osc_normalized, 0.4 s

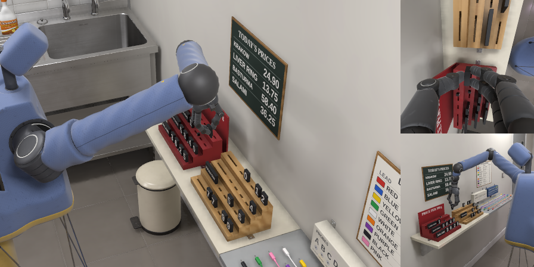R 753 -98 208, 18 -2 -98, -98 8 -18, 7, tips 0 -15 175, 15 15 177, -15 15 178. Base. Camera -111 -1680 1449, 38 72 -58, 89 -46 1

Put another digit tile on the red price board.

[0.055, 0.575, -0.016, 0.011, 0.121, 0.003, 1.00, 0.000, 0.000, 0.000, 0.000, 0.000, 0.000, 0.000, 0.000, 0.000, 0.000, 0.000, 0.000]
